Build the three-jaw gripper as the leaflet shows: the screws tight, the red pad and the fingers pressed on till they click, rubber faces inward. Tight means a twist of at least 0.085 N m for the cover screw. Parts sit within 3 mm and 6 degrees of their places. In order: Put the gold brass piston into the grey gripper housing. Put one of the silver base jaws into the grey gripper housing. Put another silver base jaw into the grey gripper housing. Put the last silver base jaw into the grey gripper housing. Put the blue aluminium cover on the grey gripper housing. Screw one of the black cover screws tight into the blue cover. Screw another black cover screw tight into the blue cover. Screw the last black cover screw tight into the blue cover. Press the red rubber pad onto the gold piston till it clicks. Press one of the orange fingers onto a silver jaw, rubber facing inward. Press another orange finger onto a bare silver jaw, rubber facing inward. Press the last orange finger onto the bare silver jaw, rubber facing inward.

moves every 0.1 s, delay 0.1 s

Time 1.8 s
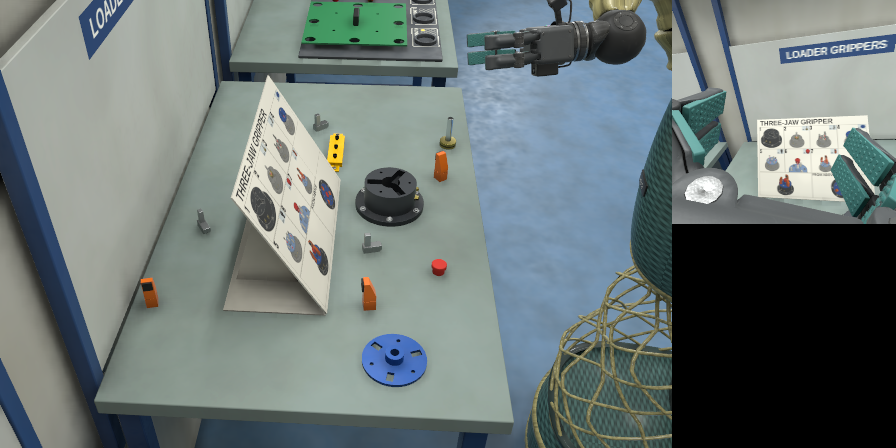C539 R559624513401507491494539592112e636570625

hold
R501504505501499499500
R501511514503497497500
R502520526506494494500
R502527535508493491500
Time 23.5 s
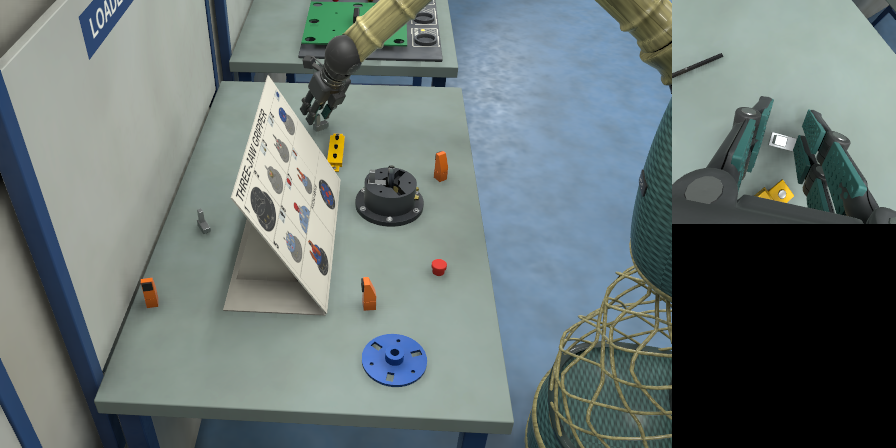C539 R487722633469585542581500559029e599597613

hold
R500499500499500500472
hold
hold
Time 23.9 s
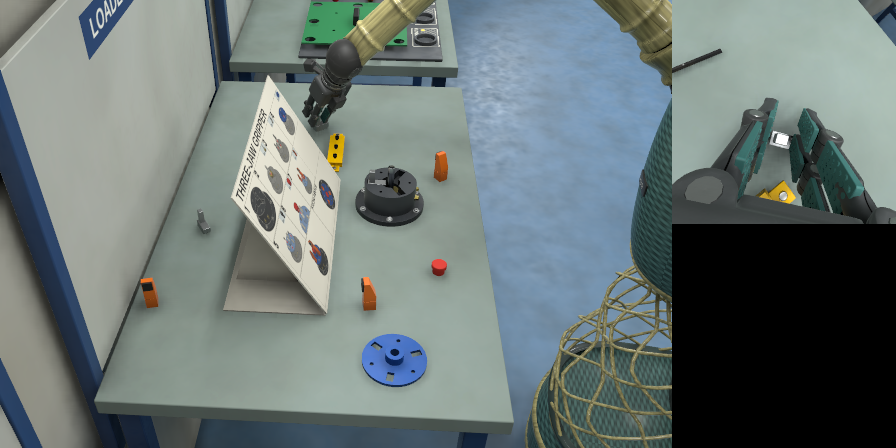C539 R487723632469585542580500559017e598598613

hold
hold
hold
R500488500
R500475499
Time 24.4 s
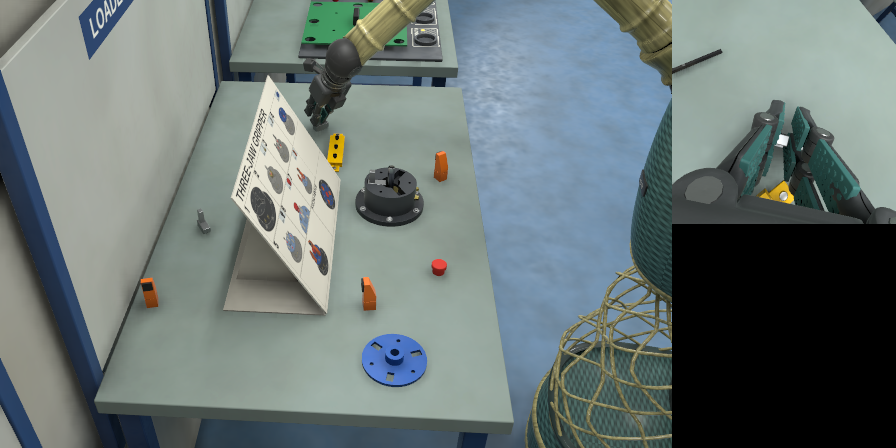C539 R487723632469585542580500559011e598598613

R502460497500499500500e516482503
R503452495501497500500e521477503
R506450488500495499500e525475505
R510452482500492499500
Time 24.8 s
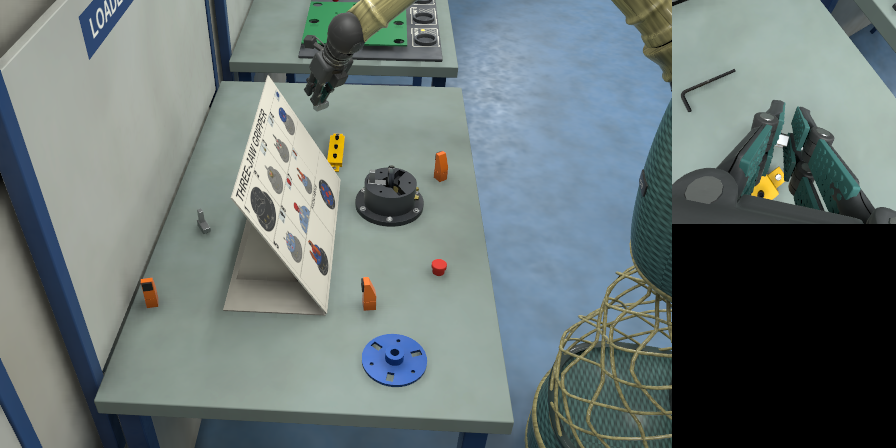C539 R488705630467585541578500562011e605590615

R513457473500488500500
R517463466500485500500
R519472463500483500500
R520479461499482500500
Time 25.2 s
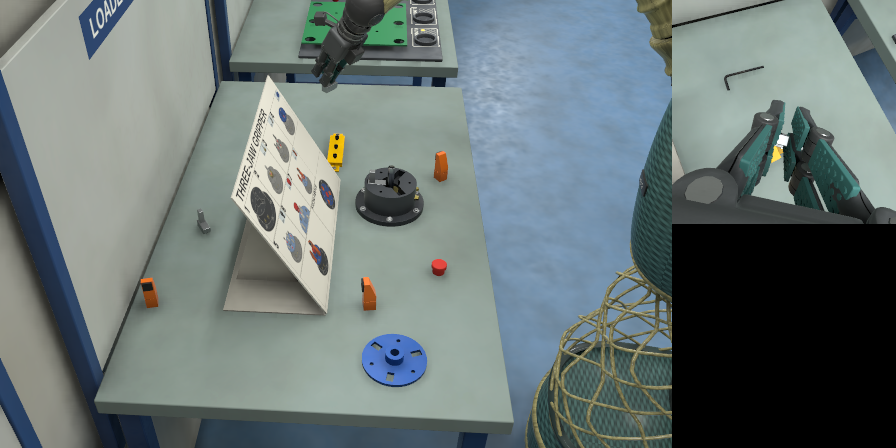C539 R495687618460585535565500576011e618579617

R520485459499481499500
R520489460500481499500
R520493459500482500500e518491507
R520495459499482500500e516493508
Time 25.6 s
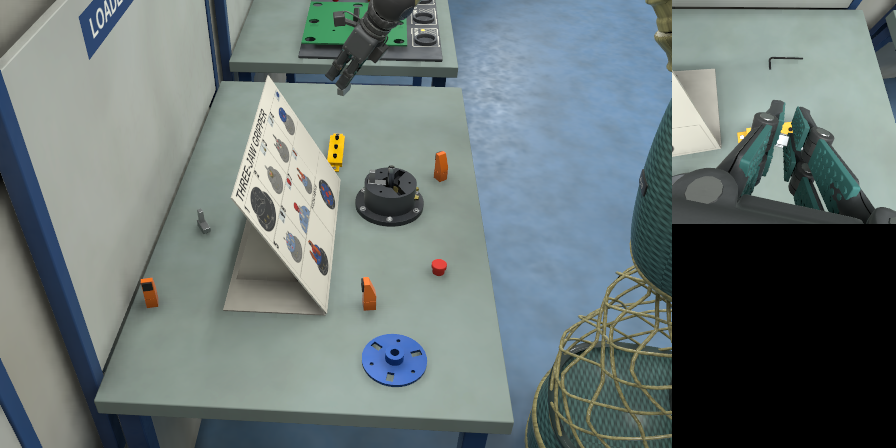C539 R504681601452585522541499591011e629572621

R520497459499481499500
R521500460499481499500
R521503460499482500500
R520505460500482500500
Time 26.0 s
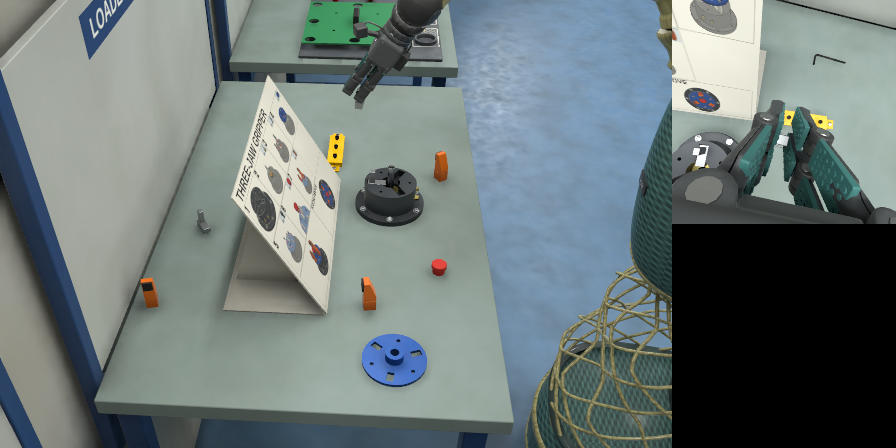C539 R513680583448585508515500599011e635570624

R520508459500481500500
R521510459499481499500
R521512461499481499500e496506509
R521513460499481500500e493507506
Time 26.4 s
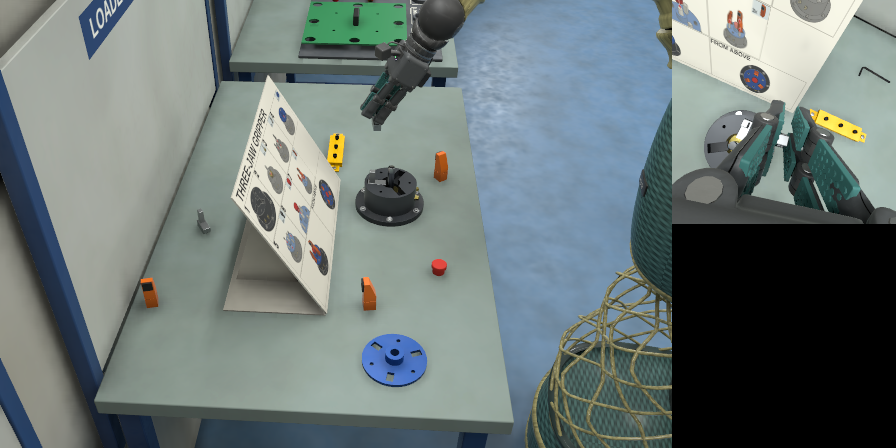C539 R522683565448585493487499599011e636571628

R521517459500482500500
R520521461500483499500
R516529469499486499500
R511535478499489500500
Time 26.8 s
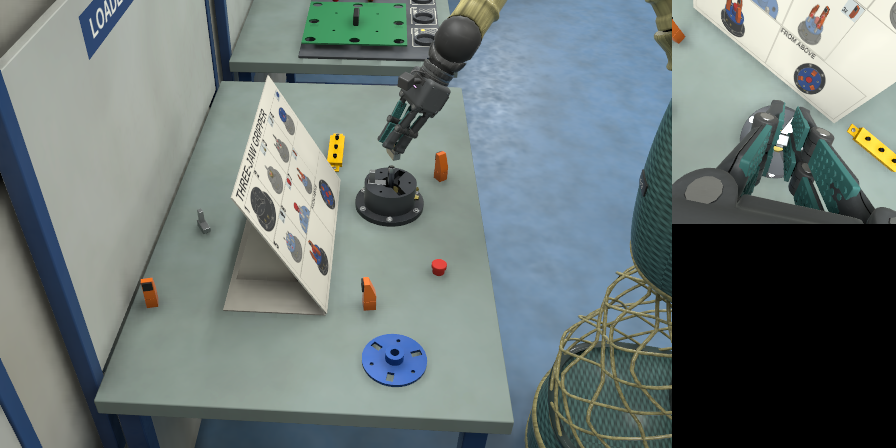C539 R531691548452585480461499592011e632573628

R506534488499494500500
R503527495
R502515499
hold
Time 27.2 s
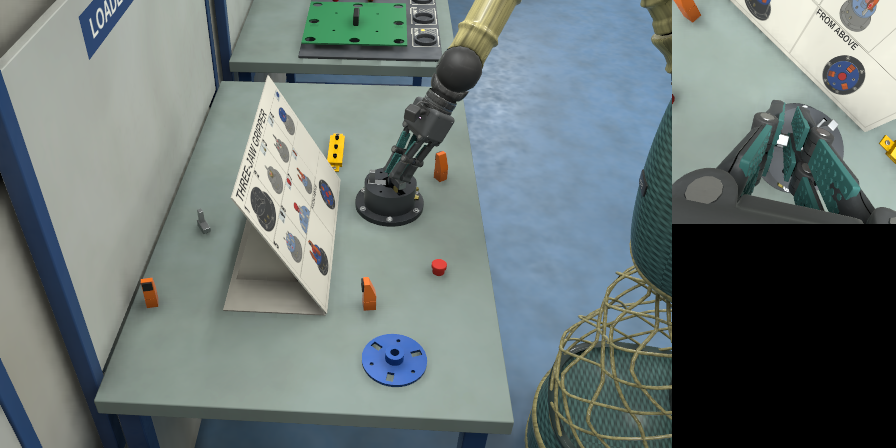C539 R534705544454585476454500589011e625576622

hold
R500500500
hold
hold
